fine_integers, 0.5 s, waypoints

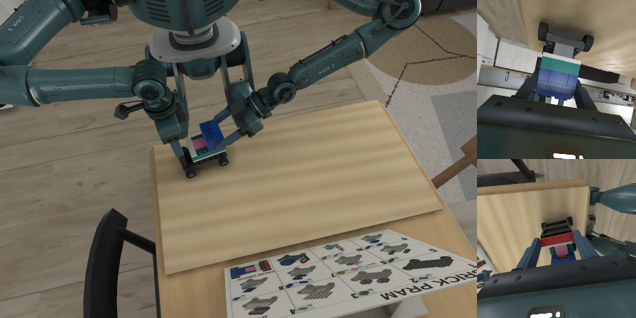R 349 -90 137, 0 0 -100, -98 -19 0, 63. L 328 15 104, 17 -86 -47, 98 19 0, 63. Base. Camera 793 21 752, -50 5 -86, 18 98 -4
34924,-8951,13671,-24258,19949,5,6298,32845,1535,10401,13830,16785,-8278,6346,0,0,0

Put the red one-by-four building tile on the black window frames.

34989,-8997,12940,-24257,19952,7,5071,32857,1555,10383,13820,16803,-8289,5847,16,-5,2
